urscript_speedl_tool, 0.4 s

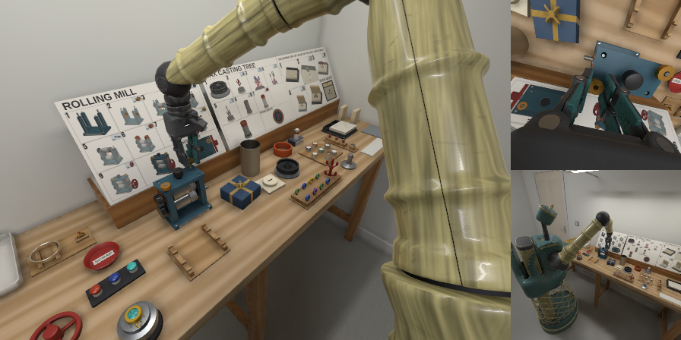R -204 392 616, 0 100 0, -73 0 -68, 22. Base. Head -26 35. Camera 568, 0 58 81, 100 0 0

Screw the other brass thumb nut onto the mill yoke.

speedl(in_tool([0.000, 0.001, 0.016, 0.00, 0.00, 0.00]), a=5)
rq_move(227)
set_base([0.000, 0.000, 0.000])
set_head([0.00, 0.00])
